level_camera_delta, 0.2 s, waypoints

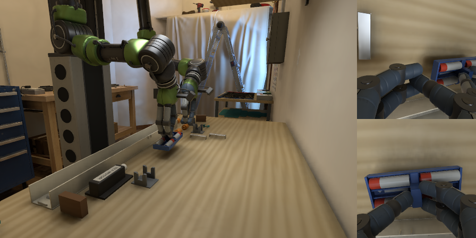R -30 179 607, 0 100 0, -34 0 -94, 6, tips 0 -11 144, 12 11 146, -12 11 147. L 27 166 705, -13 91 -39, -30 -41 -86, 0, tips 0 1 142, 12 -2 144, -12 0 144. Base. Camera 246, 0 22 97, 100 0 0

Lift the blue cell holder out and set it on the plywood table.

R500526499499501500494t500520490i500479490m500478489 L501500500500500500501t500482488i500513493m500515492 B500500500
